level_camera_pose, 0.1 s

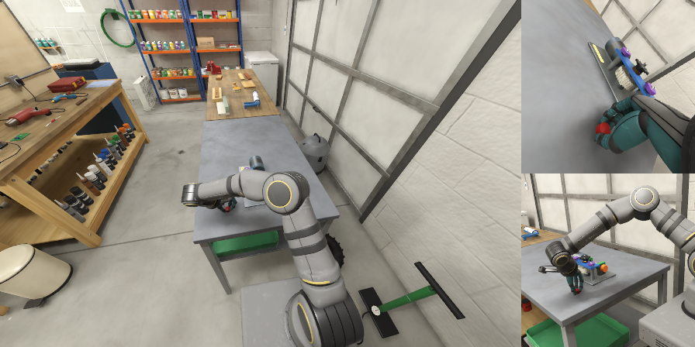R -140 614 428, 0 100 0, 75 0 66, 13, tips 12 27 104, 21 52 105, 4 53 105. Base. Camera 626, 0 69 72, 100 0 0
R465653357500600500575500566013t500500500i500500500m500500500 B500500500

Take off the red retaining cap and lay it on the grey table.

R465654357500600500575500566000t500506499i499497499m500497499
